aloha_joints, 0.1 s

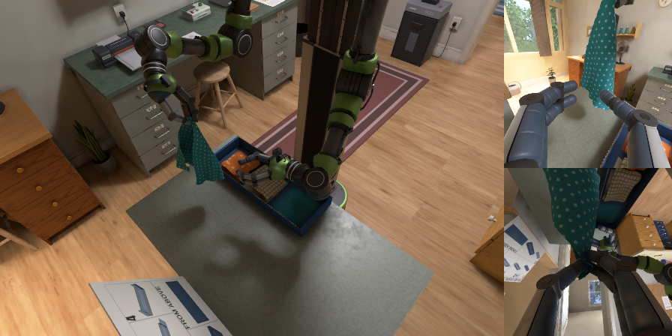R joints -6 15 104 42 -76 -166, 563 26 390, -17 68 -71, -96 -26 -2, 0, tips 0 -6 146, 12 3 147, -12 4 148. L joints 22 -2 77 79 -106 -17, 502 162 233, 69 -72 -7, -72 -69 -4, 32, tips 0 25 146, 12 -23 147, -12 -24 146. Torso joints 839. Base. Camera 848 657 950, -39 -51 -77, -74 67 -7
[0.386, -0.041, 1.336, 1.386, -1.851, -0.303, 0.25, 0.000, 0.025, 0.146, 0.012, -0.023, 0.147, -0.012, -0.024, 0.146, -0.106, 0.262, 1.812, 0.733, -1.321, -2.902, 0.00, 0.000, -0.006, 0.146, 0.012, 0.003, 0.147, -0.012, 0.004, 0.148, 0.839, 0.000, 0.000, 0.000]

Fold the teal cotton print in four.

[0.386, -0.041, 1.336, 1.386, -1.851, -0.304, 0.25, 0.000, 0.026, 0.146, 0.012, -0.024, 0.147, -0.012, -0.025, 0.146, -0.106, 0.262, 1.812, 0.733, -1.321, -2.903, 0.00, 0.000, 0.005, 0.141, 0.012, -0.004, 0.144, -0.012, -0.006, 0.144, 0.839, 0.000, 0.000, 0.000]
